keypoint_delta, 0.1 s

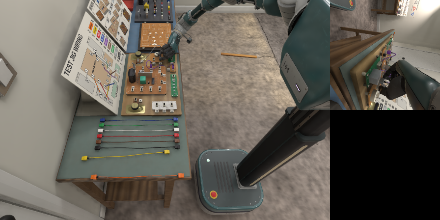R -13 724 866, -82 53 -19, 20 -4 -98, 12, tips 15 28 124, 16 66 126, 6 43 74, -10 41 64, -21 39 58. Base. Camera 1550, 1 82 57, 100 -1 0

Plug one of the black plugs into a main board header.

R505493501500501504502501496t500500500i499500499m500500500r500499501l500500500 B500500500
